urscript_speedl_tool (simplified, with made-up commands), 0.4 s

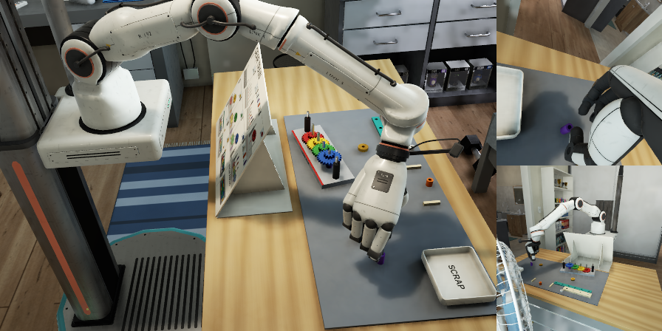R 224 785 677, 0 100 0, -49 0 -87, 12, tips 24 43 154, 25 91 157, 9 61 105, -14 57 94, -30 56 85. Base. Camera 842, -5 63 78, 100 7 0

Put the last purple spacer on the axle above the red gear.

speedl(in_tool([-0.001, -0.002, 0.005, 0.00, 0.00, 0.00]), a=5)
rq_move(231)
set_thumb([0.000, 0.000, 0.000])
set_index([0.000, 0.000, 0.000])
set_middle([0.000, 0.000, 0.000])
set_ring([0.000, 0.000, 0.000])
set_little([0.000, 0.000, 0.000])
set_base([0.000, 0.000, 0.000])
